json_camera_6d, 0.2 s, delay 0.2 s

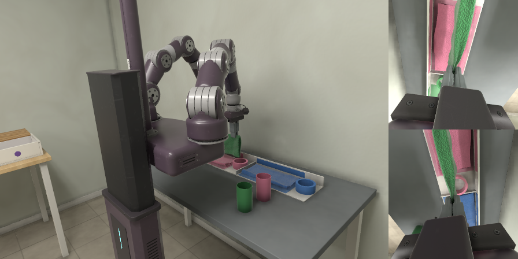R 199 25 1331, 7 96 27, 75 -23 62, 7. L 87 0 1465, 7 96 27, -77 22 -60, 6. Base. Camera 593, -7 -96 -28
{"right": {"position": [0.199, 0.025, 1.331], "rotation": [-0.655, -0.161, 0.738, 0.752, -0.228, 0.618], "gripper": 0.007}, "left": {"position": [0.087, 0.000, 1.465], "rotation": [0.635, 0.162, -0.755, -0.769, 0.221, -0.599], "gripper": 0.006}, "base": [0.000, 0.000, 0.000]}

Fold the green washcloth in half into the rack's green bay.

{"right": {"position": [0.204, 0.016, 1.360], "rotation": [-0.656, -0.169, 0.735, 0.751, -0.237, 0.616], "gripper": 0.006}, "left": {"position": [0.093, -0.008, 1.494], "rotation": [0.637, 0.171, -0.751, -0.767, 0.229, -0.599], "gripper": 0.005}, "base": [0.000, 0.000, 0.000]}
